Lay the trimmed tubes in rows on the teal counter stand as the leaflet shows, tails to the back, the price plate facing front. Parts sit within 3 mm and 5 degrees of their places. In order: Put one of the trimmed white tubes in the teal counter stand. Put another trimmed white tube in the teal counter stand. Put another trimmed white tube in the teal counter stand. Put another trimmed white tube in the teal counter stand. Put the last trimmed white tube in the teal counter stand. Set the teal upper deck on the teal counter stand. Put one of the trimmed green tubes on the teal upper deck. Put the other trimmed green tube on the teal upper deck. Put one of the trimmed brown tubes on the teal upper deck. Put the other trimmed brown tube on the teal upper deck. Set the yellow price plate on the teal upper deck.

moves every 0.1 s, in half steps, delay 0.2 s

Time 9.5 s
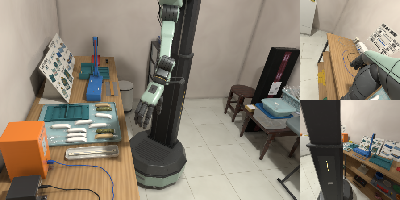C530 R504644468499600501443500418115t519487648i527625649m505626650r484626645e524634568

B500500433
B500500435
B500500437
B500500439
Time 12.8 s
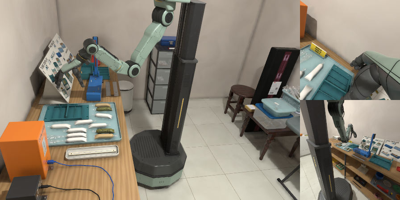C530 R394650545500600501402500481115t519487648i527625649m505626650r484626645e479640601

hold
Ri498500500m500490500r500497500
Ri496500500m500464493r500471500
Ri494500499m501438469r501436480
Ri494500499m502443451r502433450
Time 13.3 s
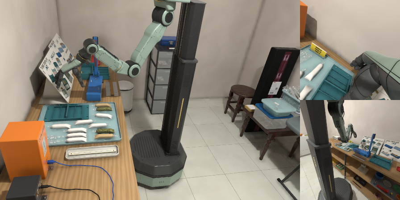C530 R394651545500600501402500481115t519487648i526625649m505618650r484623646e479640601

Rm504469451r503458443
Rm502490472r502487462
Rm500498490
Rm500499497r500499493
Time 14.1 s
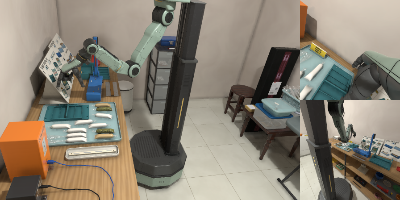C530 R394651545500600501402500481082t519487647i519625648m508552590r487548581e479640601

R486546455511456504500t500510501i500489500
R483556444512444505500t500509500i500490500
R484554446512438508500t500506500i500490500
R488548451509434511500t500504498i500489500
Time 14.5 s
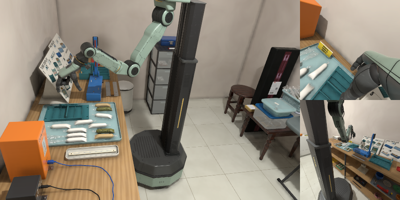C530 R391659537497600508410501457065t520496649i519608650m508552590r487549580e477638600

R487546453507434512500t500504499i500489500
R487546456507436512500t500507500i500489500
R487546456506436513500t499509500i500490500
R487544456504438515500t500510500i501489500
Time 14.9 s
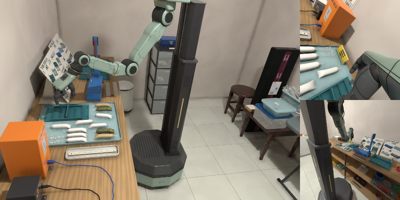C530 R387671525483598513446502416048t520505649i519592650m508552590r487549580e474635598

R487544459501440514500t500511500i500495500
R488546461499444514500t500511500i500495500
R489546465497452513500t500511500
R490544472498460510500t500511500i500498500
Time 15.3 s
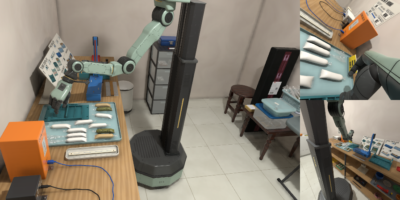C530 R384680516470595506485501401032t520517649i520584650m508552590r487549580e468630595

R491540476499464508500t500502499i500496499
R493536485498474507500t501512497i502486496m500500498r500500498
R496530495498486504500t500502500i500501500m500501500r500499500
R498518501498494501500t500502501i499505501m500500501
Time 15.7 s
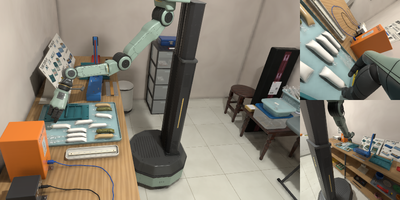C530 R382689509463593496514501401020t519526648i520579650m508552590r487549580e462622592

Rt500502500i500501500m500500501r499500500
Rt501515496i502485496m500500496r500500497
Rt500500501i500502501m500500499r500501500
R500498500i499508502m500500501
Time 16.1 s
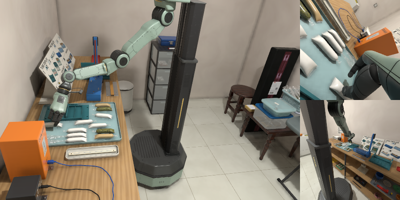C530 R382693509462592493519501402013t520532648i521577649m508552589r486548579e460621592

R500484500498500501500t499493502r500500502
R497466500498500504500
R485444504499498508500
R469432507499498511500
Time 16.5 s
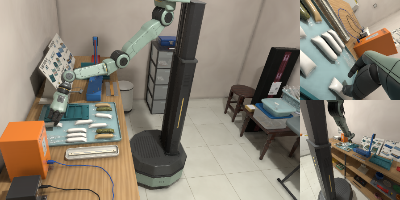C530 R381690509461592493518500402016t519532649i521581650m508552589r486548580e462623593

R454446510498500510500t500499500
R445474512499500508500
R459500510499500506500
R481514505
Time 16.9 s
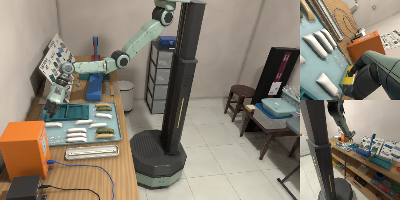C530 R373678511454588491519500402016t519531649i521581650m508552589r486548580e458619593

R494514502
hold
hold
hold
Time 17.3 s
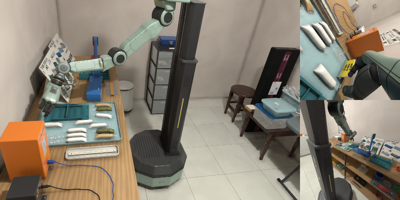C530 R369680512453588491519500402017t519531649i521581650m508552589r486548580e456617593

hold
R501510502e503512500
R501524502e503528500
R500540500e500538500
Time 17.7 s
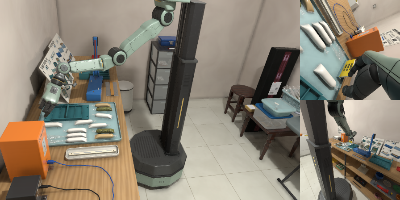C530 R369681512453588491519500402017t519531649i521581650m508552589r486548580e456618593

R499544498e500542500
R500542500e500544500
R500532500e501540502
R500516500e500524500
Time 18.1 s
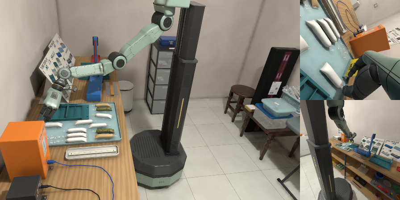C530 R369690512453588491519500402017t519531649i521581650m508552589r486548580e456627593

R500504500e500506500
Re500498500
hold
hold
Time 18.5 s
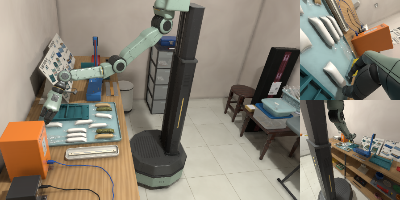C530 R369692512453588491519500402017t519531649i521581650m508552589r486548580e456630593

R500518500
R499534498
R499536498
R501528502
R501516502
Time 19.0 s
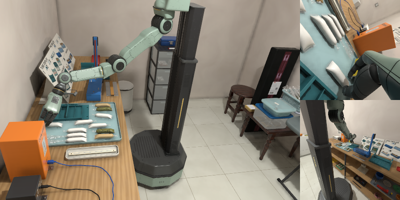C530 R369697512453588491519500402017t519531649i521581650m508552589r486548580e455628592

R500504503500502500500
hold
R500502500
Rt500502500i500499500
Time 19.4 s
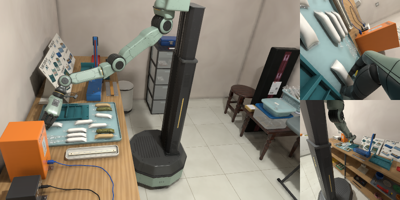C530 R369700512453588491518500402017t519531649i520581650m508552589r486548580e455628592

Rt500505500i500496500
Rt500505500
Rt500505500i500495500
Rt500504500i501495500
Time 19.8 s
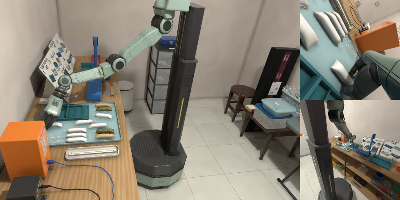C530 R369700512453588491518500402012t519535649i520579650m508552589r486548580e455628592

Rt500499500i501494500
R500502500t500506498i501493498m500500499r500500499
Rt501514496i502486496m500500496r500500496
Rt502522493i503481493
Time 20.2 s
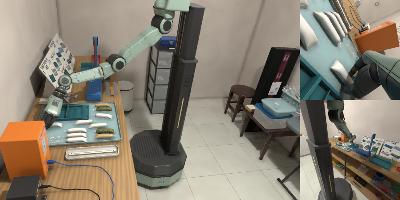C530 R369700512453588491518500402010t519536649i521577651m508552589r486548580e455628592

R498500501t502520494m500500496r500500496
Rt502520494i503480494m500500496r500500497
R498500501t502517495i503484495m500500496r500500497
R498500501t502511497i502490497m500500496r500501497
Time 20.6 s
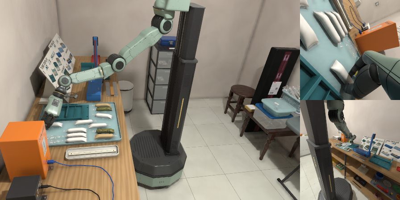C530 R369700512453588491518500402007t519538648i521576650m508553584r486548575e455628592

R498500501t501509498i501492498m500500496r500501497
R500498503m500500496r500501497
R500492503m500500497r500501497
R498484501t501509498m500501497r500501497
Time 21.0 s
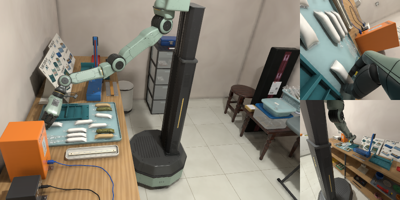C530 R369700512453588492518500402008t519538648i521577650m508553579r486549571e455628593

R500476500
R500468500r500502499
R502468499
R502474499
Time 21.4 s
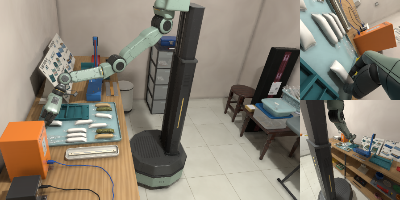C530 R369694512453588491518500402009t519538649i521577650m508554576r486552568e456630593

R500486500
R500494500
hold
R500500500
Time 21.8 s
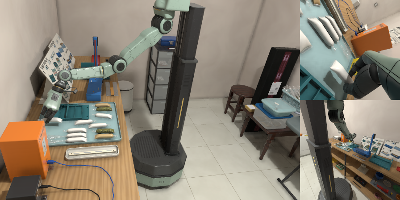C530 R369691512453588492518500402009t519538649i521577650m508554576r486552568e456631594

hold
R500488500e500488500
R500472500e500472500
R500458500e500462500
R501454502e501462502
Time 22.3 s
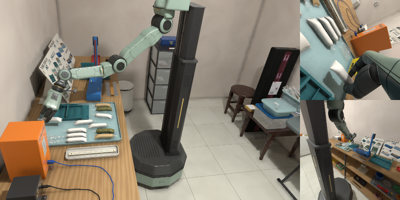C530 R369688512453588492518500402009t519538649i521577650m508554576r486552568e456628594

R501456502e501462502
R500466500e500460500
R500482500e499468498
hold
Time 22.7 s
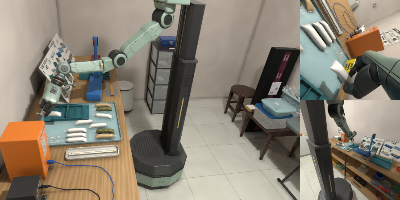C530 R369678512453588492518500402009t519538649i521577650m508554576r486552568e457619594

R500500500
hold
hold
R501482514
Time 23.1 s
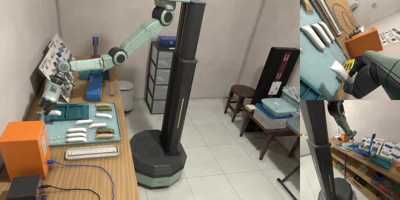C530 R369678512453588492518500402009t519538649i521577650m508554576r486552568e456617594

R505470532498500501500
R518478550t502510497i502489497
R530490561500502500500t502512497i502487497
R532498564t502514496i502485496
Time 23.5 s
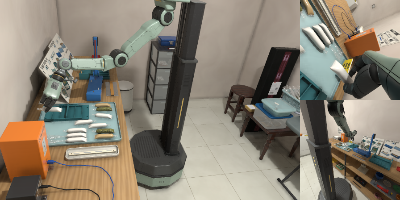C530 R370674519452587491518500402009t520538649i521577650m508554576r486552568e460624599

R534500573501502502500t502516495i502483495
R540498586501504502500t502518495i503482494
R545498598502504499500t502519494i503480493
R545500605502504499500
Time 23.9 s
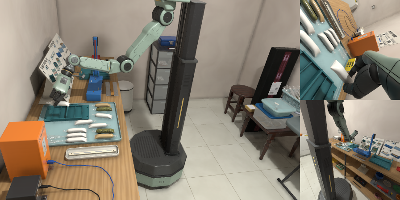C530 R378673535451587492516500401008t520538648i521576650m508554576r486552568e471638609

R546504612503506500500
R550506614503506500500t502520494
R553504614502504499500
R550504617501504502500
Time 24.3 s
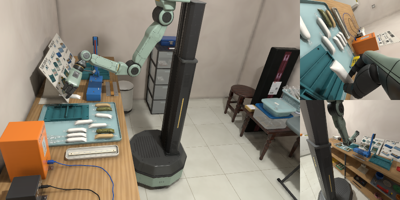C530 R389673560450586494513501401008t520538648i521576650m508554576r486552568e484649623

R550504620501506502500
R555504620503506500500
R558504618503506500500
R554506616501506502500
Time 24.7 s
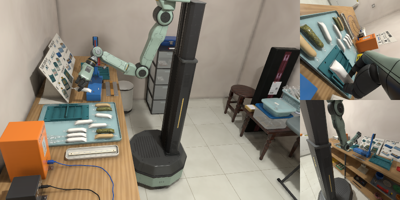C530 R402673589448585496509501400008t520538648i521576650m508554576r486552568e500655634

R550506614503504503500
R549508610504504502500
R549510610504506502500
R548512611503506503500
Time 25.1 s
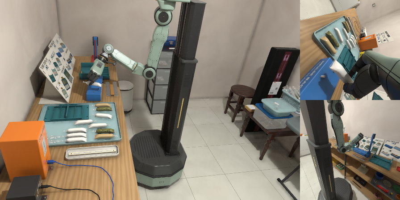C530 R412674612445584498506501400008t520538649i521576650m508554576r486552568e515658639

R546512610503504503500
R547512607503504503500
R545512605503506503500
R540508605503506503500
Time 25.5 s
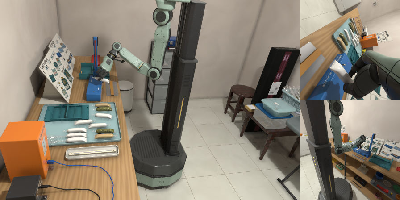C530 R423676636442582500503501400008t520538649i521576650m508554576r486552568e524658639

R537506604503504503500
R530506612503504503500
R518510622503504503500
R495514623503500503500
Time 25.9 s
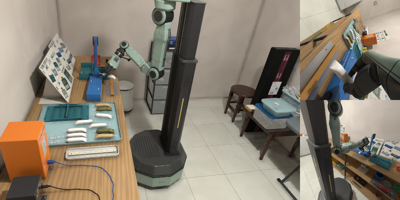C530 R431677660439579502499502400008t520538649i521576650m508554576r486552568e523658640

R470518618503496503500
R446520601501492502500
R430520576500488500500
R425520557502484499500
